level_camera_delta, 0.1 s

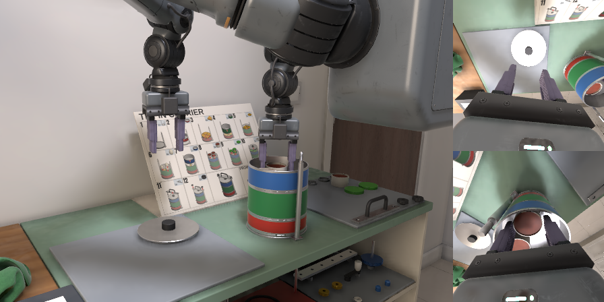R 129 265 973, 0 100 0, 100 0 -2, 60. L -134 197 887, 0 100 0, 92 0 38, 50. Base. Camera 414, 0 23 97, 100 -1 0

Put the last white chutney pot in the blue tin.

R500490500 B500500500
